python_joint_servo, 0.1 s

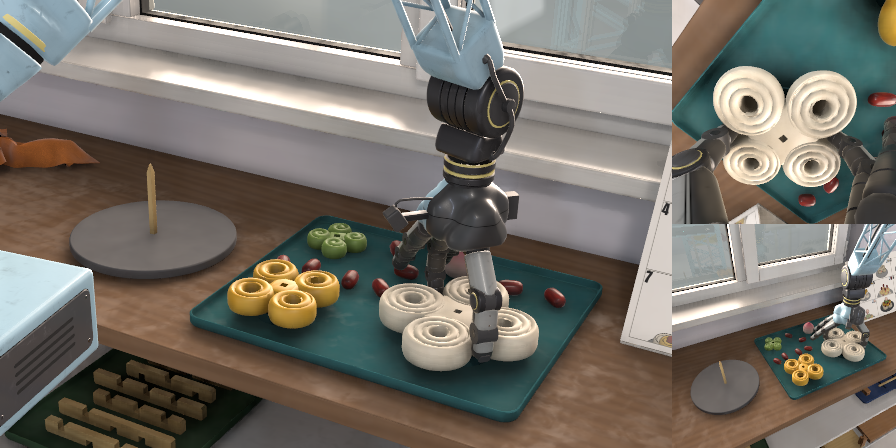R joints 33 46 3 104 -5 31 -64, 623 -337 48, -1 0 -100, 80 60 0, 121, tips 0 -75 176, 30 125 157, 0 69 178, -30 125 157. Torso joints 522. Camera -548 -597 716, 85 31 -42, 35 -94 2
arm.servo_j([0.585, 0.797, 0.061, 1.815, -0.091, 0.537, -1.112])
arm.gripper.move(0.121)
arm.move_thumb(0.000, -0.075, 0.176)
arm.move_index(0.030, 0.125, 0.157)
arm.move_middle(0.000, 0.069, 0.178)
arm.move_ring(-0.030, 0.125, 0.157)
torso.move(0.522)

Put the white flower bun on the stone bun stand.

arm.gripper.move(0.105)
arm.move_thumb(0.000, -0.071, 0.177)
arm.move_index(0.030, 0.122, 0.159)
arm.move_middle(0.000, 0.061, 0.179)
arm.move_ring(-0.030, 0.122, 0.159)
